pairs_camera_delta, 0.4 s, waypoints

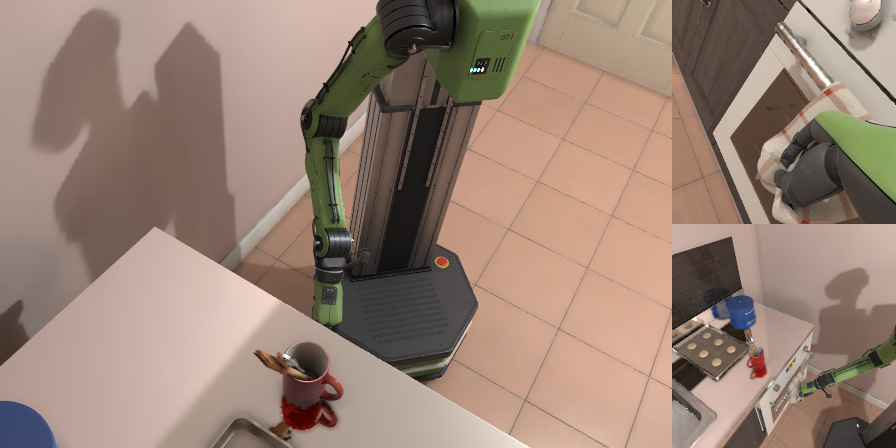R -21 251 1573, -16 67 73, 2 74 -67, 0, tips 20 53 119, 20 67 124, 5 39 121, -12 51 122. Camera 2000, 9 -64 -76

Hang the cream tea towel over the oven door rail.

position x=-4 y=+6 z=+0 rotation rx=+0.3 ry=-0.3 rz=+0.4 thumb thumb_x=+0 thumb_y=+16 thumb_z=-9 index index_x=+0 index_y=-14 index_z=-4 middle middle_x=+0 middle_y=-2 middle_z=-1 ring ring_x=+0 ring_y=+1 ring_z=+0
